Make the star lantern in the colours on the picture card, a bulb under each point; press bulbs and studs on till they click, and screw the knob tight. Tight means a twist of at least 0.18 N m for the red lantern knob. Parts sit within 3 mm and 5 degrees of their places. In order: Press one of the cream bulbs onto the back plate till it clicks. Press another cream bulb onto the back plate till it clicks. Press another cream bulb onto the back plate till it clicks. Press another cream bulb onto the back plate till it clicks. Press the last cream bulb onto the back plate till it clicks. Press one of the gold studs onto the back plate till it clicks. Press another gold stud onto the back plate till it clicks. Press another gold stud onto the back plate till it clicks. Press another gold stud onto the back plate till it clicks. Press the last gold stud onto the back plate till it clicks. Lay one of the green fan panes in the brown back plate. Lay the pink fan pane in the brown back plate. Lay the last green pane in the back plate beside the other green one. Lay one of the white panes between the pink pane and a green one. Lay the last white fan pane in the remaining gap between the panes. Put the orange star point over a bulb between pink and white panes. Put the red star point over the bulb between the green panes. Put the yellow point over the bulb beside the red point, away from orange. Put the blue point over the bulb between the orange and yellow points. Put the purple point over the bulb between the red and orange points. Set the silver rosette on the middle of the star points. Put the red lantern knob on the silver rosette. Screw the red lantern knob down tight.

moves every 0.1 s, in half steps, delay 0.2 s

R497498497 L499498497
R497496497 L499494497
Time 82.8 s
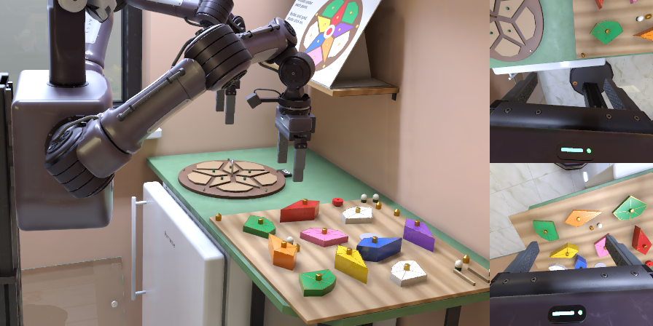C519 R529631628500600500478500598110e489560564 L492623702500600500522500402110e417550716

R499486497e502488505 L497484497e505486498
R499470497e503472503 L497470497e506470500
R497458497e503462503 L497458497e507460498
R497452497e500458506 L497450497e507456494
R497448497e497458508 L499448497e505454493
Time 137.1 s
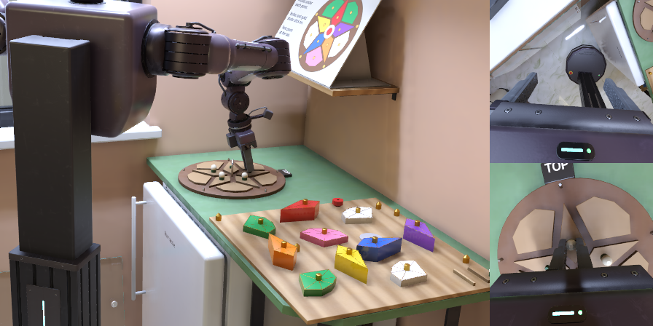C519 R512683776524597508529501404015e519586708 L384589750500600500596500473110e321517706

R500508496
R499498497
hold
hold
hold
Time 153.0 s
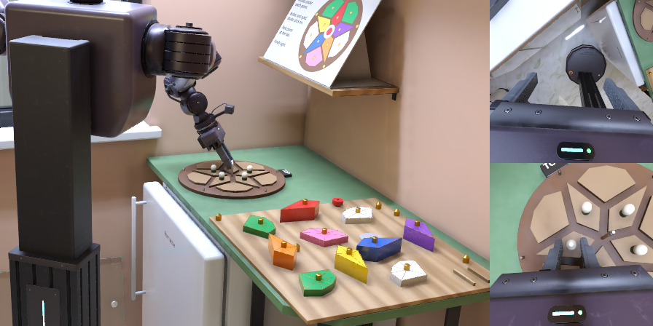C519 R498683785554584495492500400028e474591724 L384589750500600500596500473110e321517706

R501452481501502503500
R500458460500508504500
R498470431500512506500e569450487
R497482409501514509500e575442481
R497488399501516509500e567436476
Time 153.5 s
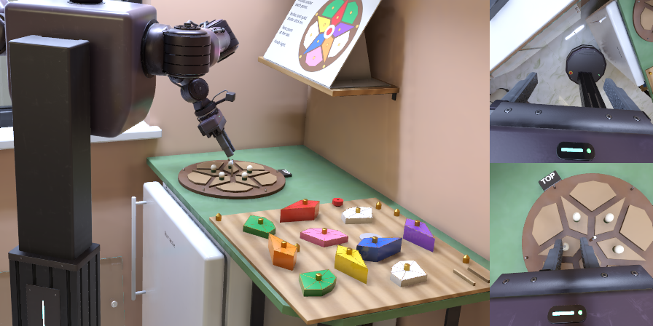C519 R498672779552585494488501401028e485580725 L384589750500600500596500473110e321517706

R497492394501516509500e552436475
R494494395500516511500e546446472
R493496397500518511500e543454471
R493498399500518511500e543468469
R491498398503518510500e552482464
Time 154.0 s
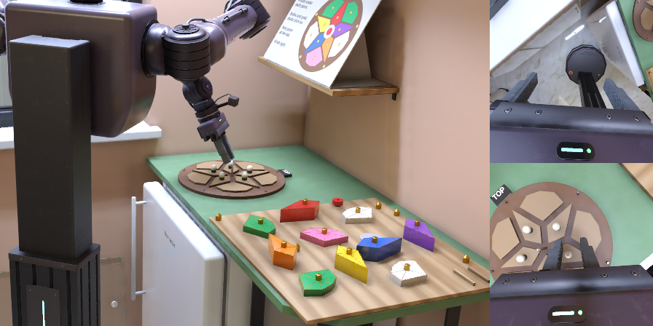C519 R497669752543589489474501403028e503562718 L384589750500600500596500473110e321517706

R490498396503518510500e555492461
R490498394503516510500e554498458
R494498395503516510500e553500454
R494498395503516510500e553502449
R493498397503516510500e549504448
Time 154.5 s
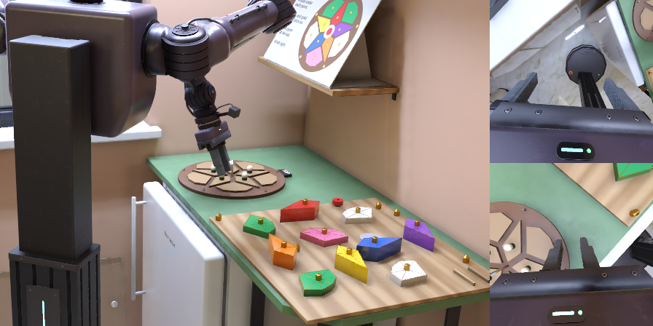C519 R494669724533593486459501409028e518557707 L384589750500600500596500473110e321517706

R493502397503516510500e548516445
R494510400504516508500e549528443
R495522411504514508500e537534452
R494534430504512506500e528536465
R496538454503508503500e519544477
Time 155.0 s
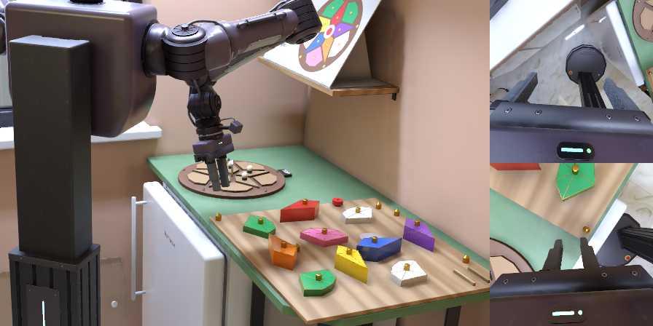C519 R492670696523596486445501416028e533560691 L384589750500600500596500473110e321517706

R499536478e510544489
R502526494
R501512498
hold
hold
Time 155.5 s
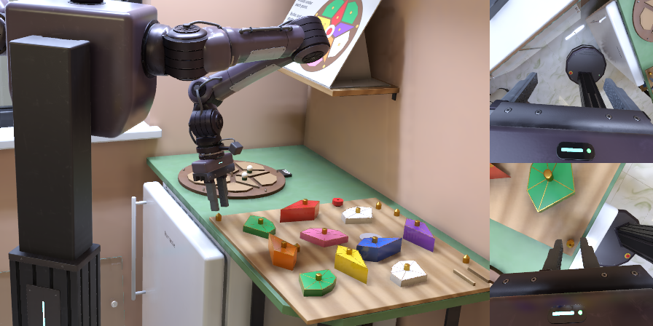C519 R492679688520597486441501419028e538570686 L384589750500600500596500473110e321517706

hold
hold
R498500499
R497500503
hold
hold
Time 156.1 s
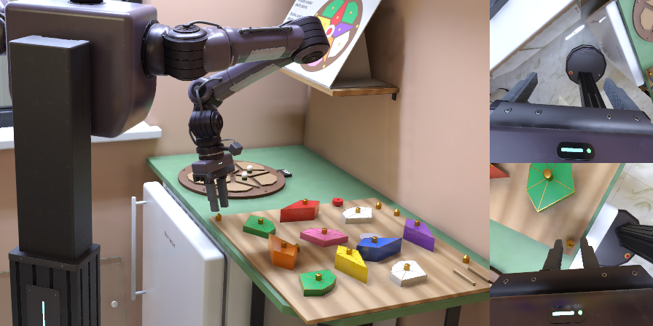C519 R492679688520597486441501419028e538570686 L384589750500600500596500473110e321517706

hold
R497508501
R496518505
R496520505
R497516501e501520498
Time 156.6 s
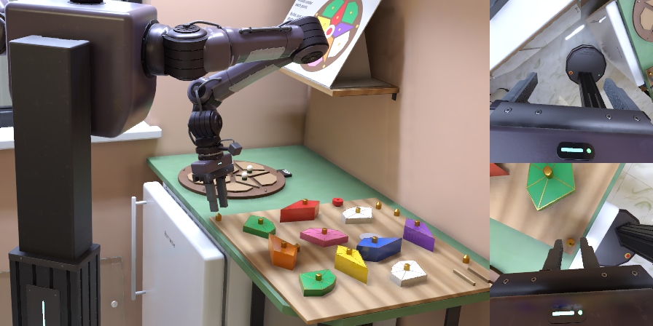C519 R492680688520597486441501419028e537571687 L384589750500600500596500473110e321517706

R501514498e507522492
R501514496500500500472e507518494
R499510497e501514498
Re498508499
R499500497
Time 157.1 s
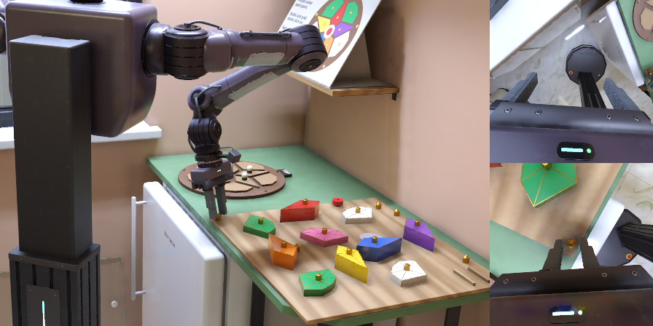C519 R492685689520597486441500419028e537576687 L384589750500600500596500473110e321517706

hold
R499500497
hold
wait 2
R499484504
R498468512
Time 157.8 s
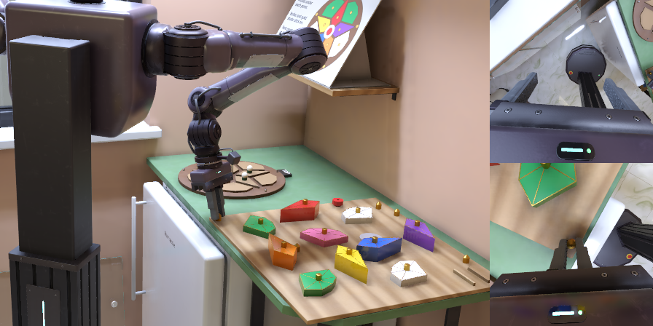C519 R491685689520597486441501419014e537577687 L384589750500600500596500473110e321517706

R491462535
R483466562e477476538
R476476581e465480553
R473486595e459484558
R474496599
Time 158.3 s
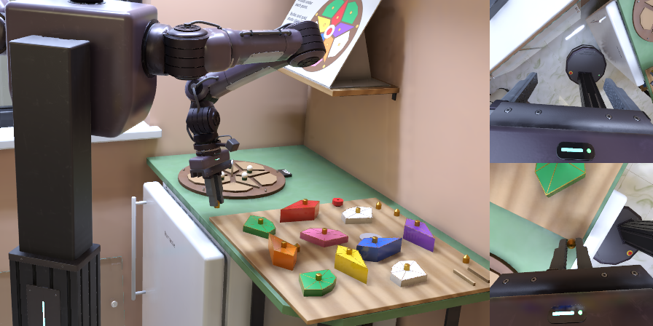C519 R490678697520597486441501419014e535572690 L384589750500600500596500473110e321517706

R477500602
R478502599
R477500592e454498545
R478502577e445486546
R482506561e452484538
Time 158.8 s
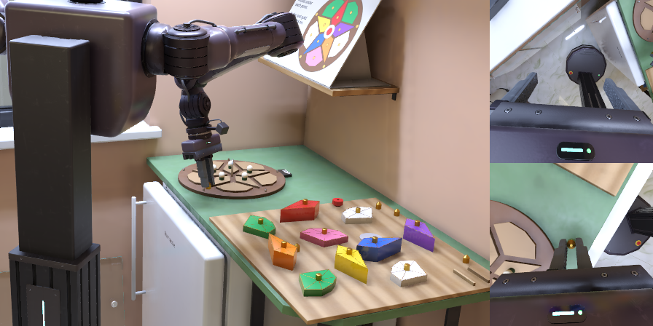C519 R483677725520597486441500419014e523571705 L384589750500600500596500473110e321517706

R489514536
R498520510
R503512499
hold
hold
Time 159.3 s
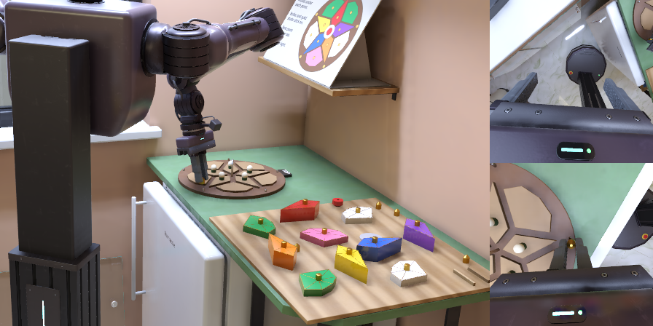C519 R478680740520597486441500419014e513570713 L384589750500600500596500473110e321517706

hold
R501500498
R503504499
R503508497
R504508495
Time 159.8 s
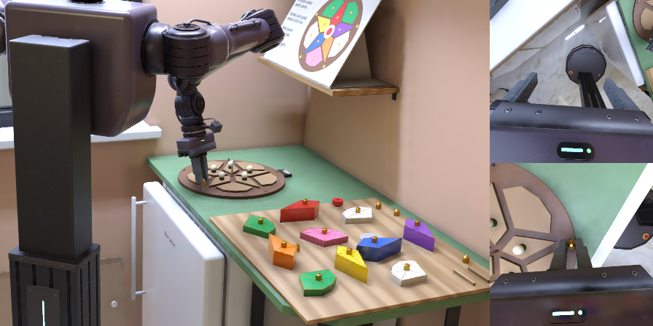C519 R479681740520597486441501419014e513570713 L384589750500600500596500473110e321517706

R504508495
R501508496
R499508497
R499510497
R500510496
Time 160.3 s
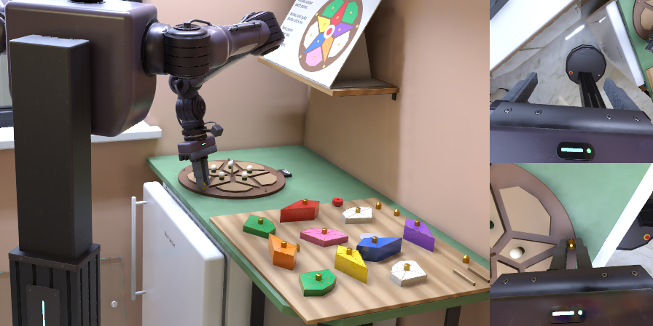C519 R480683739520597486441501419014e513572713 L384589750500600500596500473110e321517706

R501510496
R502510494
R500498496
hold
hold
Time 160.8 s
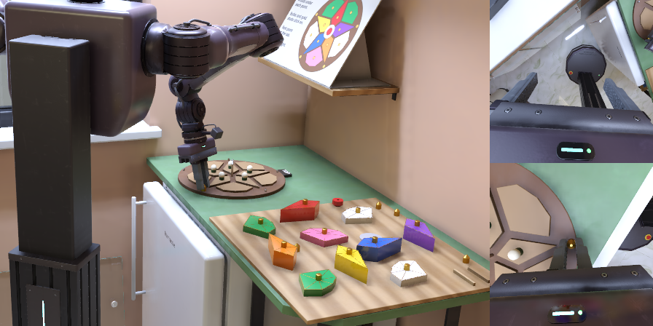C519 R480685739520597487441501419014e512573714 L384589750500600500596500473110e321516706

hold
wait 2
R501498496500500500514
R500498496500500500513
hold
hold
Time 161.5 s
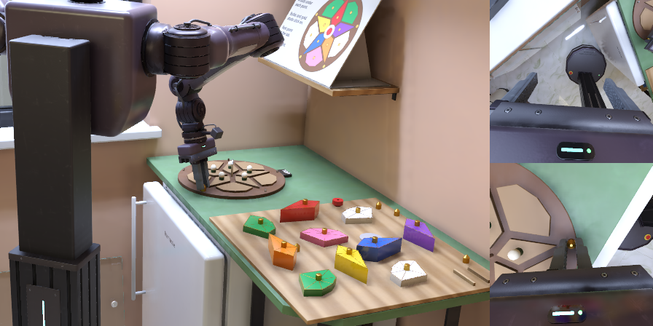C519 R479685739520597486441501419014e513573713 L384589750500600500596500473110e321517706

R501498498
hold
R502496501
R503480499
R509466493500502500500
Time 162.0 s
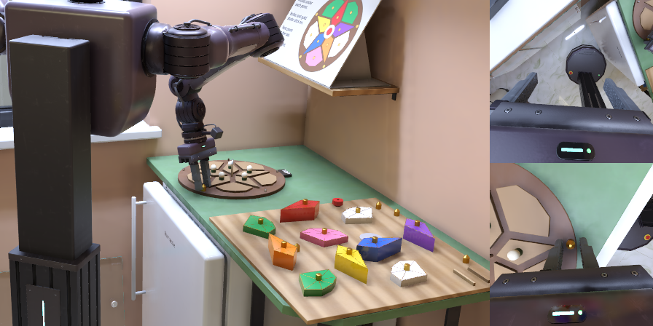C519 R479685739520597486441501419027e513573713 L384589750500600500596500473110e321517706

R520462473499508502500
R531464452501514503500
R544474433501520503500
R555486420501526503505
R557496415501528503500e565494422
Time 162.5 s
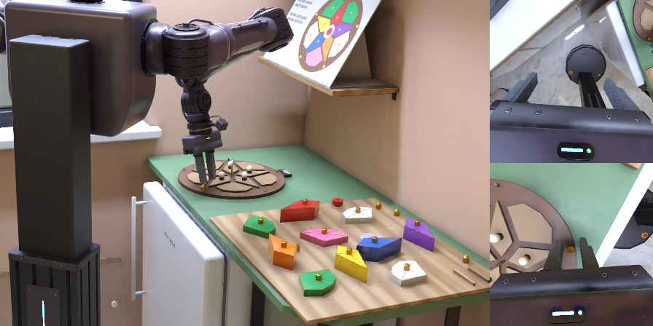C519 R483677734518597485437500423027e520568708 L384589750500600500596500473110e321517706

R556500412504526501500e560498413
R553500409504526501500e558502400
R552500406501526503505e551506391
R552500406501526503505
R551500408502528501505e535526359
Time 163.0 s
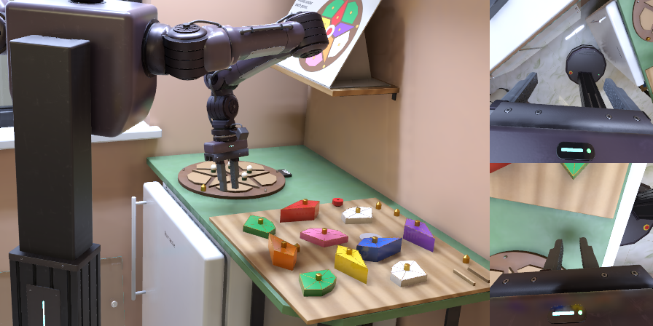C519 R499675711512598484419501441027e539567683 L384589750500600500596500473110e321517706

R553498409502528501497e520540343
R554498411502526501500e495540334
R555500409502526501500e478532340
R555500409502526501500e462506356 Le504496501
R554500411503528499500e452482376 Le502498501
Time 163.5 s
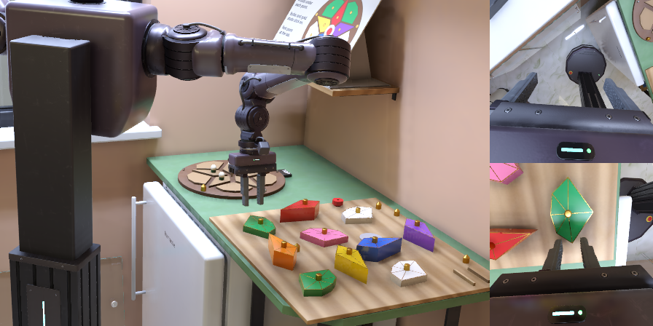C519 R514675686506599484407500464029e546575641 L385589750500600500596500473110e321517706

R557498410503528499500e445464396
R557496415503526499500e443460411
R556498418503526499500e444468426
R549506431503524499500e451482441
R535514445503518499500
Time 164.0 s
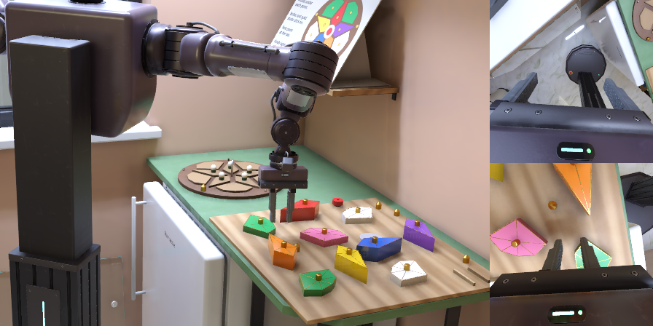C519 R530675661501599486401500489029e532570607 L385589750500600500596500473110e322516706

R518518468502510501500
R504516484500504500500
R500508496
hold
hold
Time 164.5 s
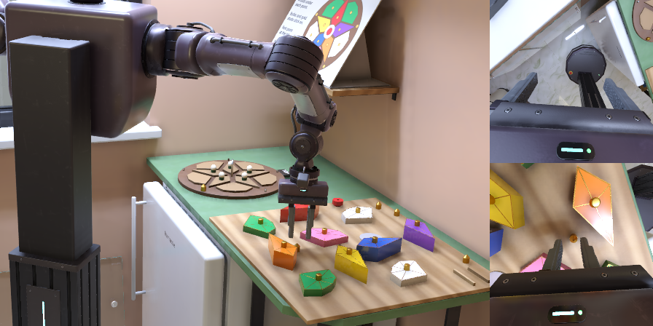C519 R539679649499599488400500503029e525568598 L385589750500600500596500473110e322516706

hold
R496500499
hold
R496504499
R494512498
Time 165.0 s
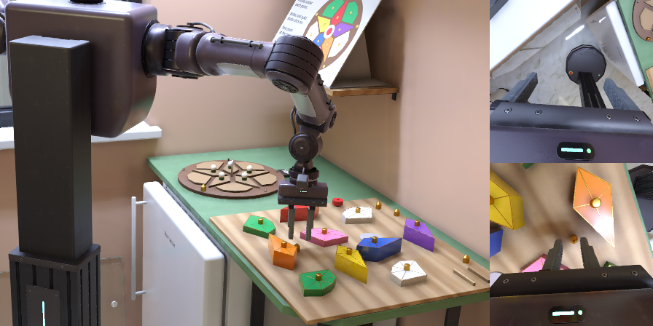C519 R539679649500599488400500503029e525568599 L385589750500600500596500473110e322516706

R494518498
R496520499
R496516499
R496512499500500500471
R496508499
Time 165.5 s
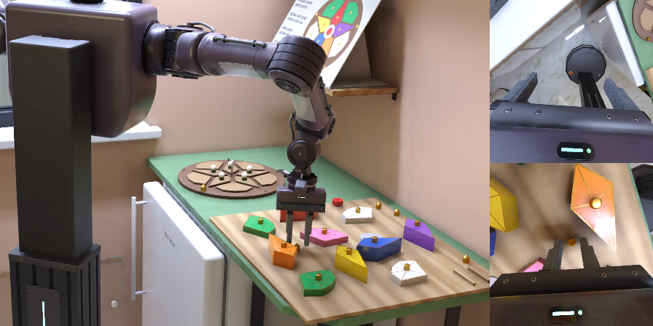C519 R538683648500599488400500503029e526568600 L385589750500600500596500473110e322516706

hold
R498500499
hold
hold
hold
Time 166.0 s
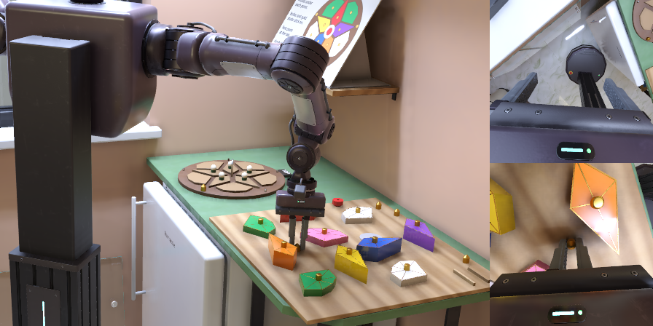C519 R538686649500599488400500503014e527569601 L385589750500600500596500473110e322516706

hold
R497480501
R496460505
R492454523
R489456547e513512511
R487468576500500500500
R485480597
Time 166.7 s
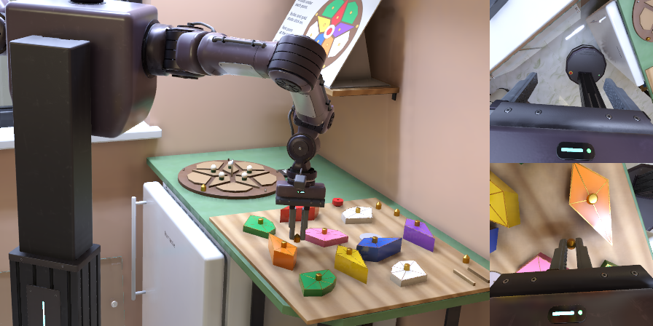C519 R538679651500599488400500504014e526568600 L385589750500600500596500473110e322516706

R483492603
R481498602
R482496600
R483492598
R482492596
